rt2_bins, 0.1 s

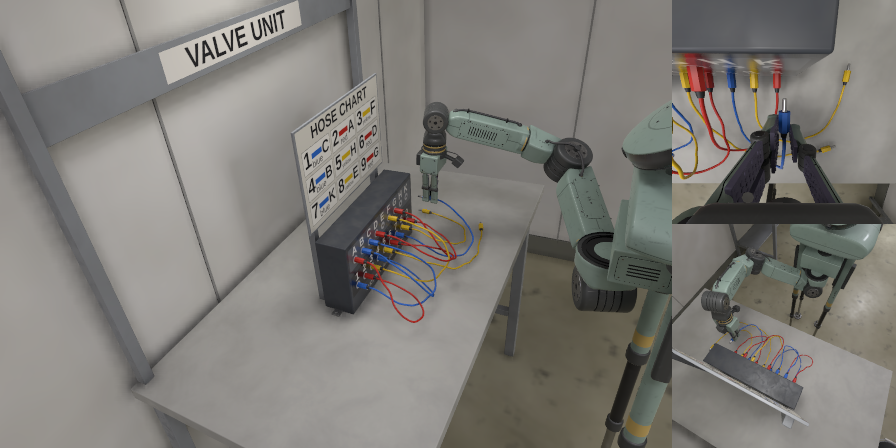R 708 -231 173, 6 0 -100, -1 -100 0, 13. Base. Camera 267 990 934, 46 -70 -54, -87 -48 -11

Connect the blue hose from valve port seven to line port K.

0 133 130 128 128 128 128 254 128 128 128
